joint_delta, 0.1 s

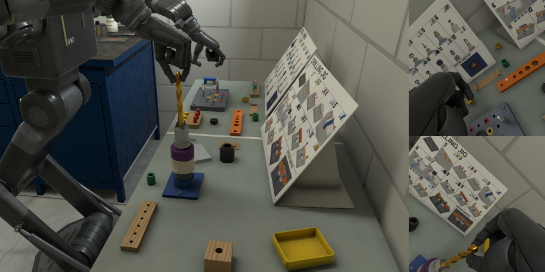R joints 123 71 -111 128 71 -64 55, 431 -254 1100, 10 1 -100, 98 15 10, 0, tips 15 36 124, 16 58 125, 6 45 63, -10 43 56, -22 42 50. L joints 76 71 -81 126 50 -68 62, 432 273 971, 0 -1 -100, -100 0 0, 33, tips 15 -14 108, 16 -80 109, 6 -44 74, -10 -41 66, -22 -40 60. Torso joints 329. Base. Camera 595 -978 1334, -13 88 -46, 99 14 -1

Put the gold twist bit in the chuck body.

R507499479504489511509499t501510497i502489496m500500500r500500501l500500500 L500500500500500500500501t500500500i500500500m500500500r500500499l500500500 B500500500
